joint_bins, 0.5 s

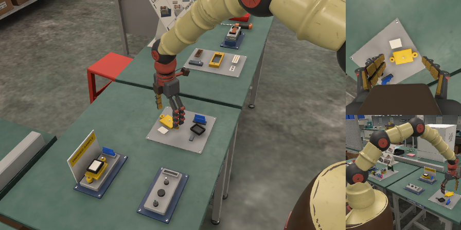R joints 14 43 23 69 0 45 -82, 715 -168 49, 0 0 -100, 93 -37 0, 112. Torso joints 265. Camera 234 501 792, 42 -61 -67, -84 -54 -4

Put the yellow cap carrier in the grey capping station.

128 130 128 127 128 128 98 215 128
